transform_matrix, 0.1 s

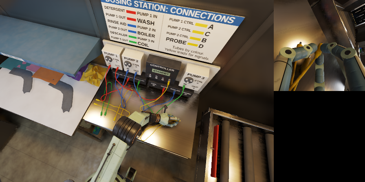R 557 -297 950, 34 -88 -33, -79 -46 41, 10, tips 0 -13 146, 10 5 146, -12 7 147. Base. Camera 199 -141 1909, 44 20 -88, 38 -93 -2
matrix: 0.507 -0.791 0.343 0.557 -0.118 -0.458 -0.881 -0.297 0.854 0.406 -0.326 0.950; gripper: 0.010; thumb: 0.000 -0.013 0.146; index: 0.010 0.005 0.146; middle: -0.012 0.007 0.147
base: 0.000 0.000 0.000

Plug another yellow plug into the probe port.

matrix: 0.450 -0.761 0.468 0.569 -0.057 -0.548 -0.835 -0.303 0.891 0.349 -0.290 0.957; gripper: 0.000; thumb: 0.000 -0.010 0.145; index: 0.006 0.003 0.144; middle: -0.007 0.003 0.144
